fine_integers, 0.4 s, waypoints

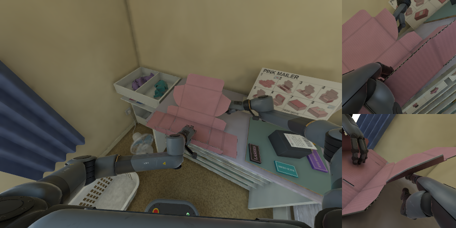R 639 -301 813, 13 28 -95, 40 86 31, 49, tips 28 82 93, 33 142 98, 6 153 101, -22 144 97. L 470 -82 764, 19 -9 -98, -86 46 -21, 96, tips 17 13 122, 29 -107 123, 6 -107 124, -18 -107 121. Base. Head 3 48. Camera 126 5 1363, 67 3 -74, 5 -100 0
63879,-30057,81261,6476,29670,4723,4903,2772,8183,9251,3319,14176,9777,560,15296,10130,-2186,14410,9715,47045,-8158,76449,-15516,25807,-2722,9600,1719,1316,12165,2915,-10674,12282,560,-10721,12450,-1801,-10719,12085,0,0,0,524,8387

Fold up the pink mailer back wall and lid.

62586,-29258,83142,5252,30250,4094,4920,2829,8195,9162,3327,14326,9579,560,15270,10175,-2193,14382,9732,46541,-8098,74468,-15637,26414,-1763,8904,1726,1317,12165,2889,-10738,12302,560,-8604,12746,-1849,-10659,12059,0,-1,5,554,8383
